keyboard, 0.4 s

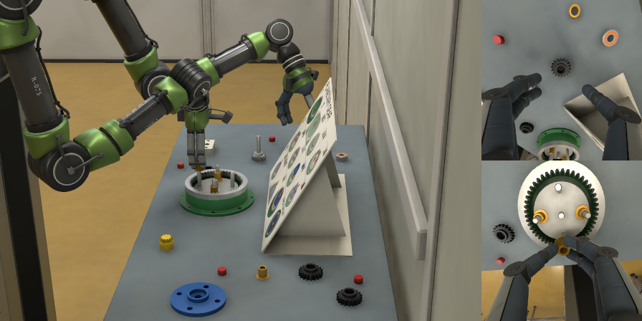R -115 748 1748, 0 100 0, -8 0 -100, 7, tips 0 -13 146, 12 11 146, -12 12 147. L 138 744 1984, 0 100 0, 71 0 -70, 59, tips 0 39 146, 12 -37 147, -12 -37 146. Base. Camera 852, -1 39 92, 100 2 0

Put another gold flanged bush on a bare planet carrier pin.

R> a1 f14 s2 x7
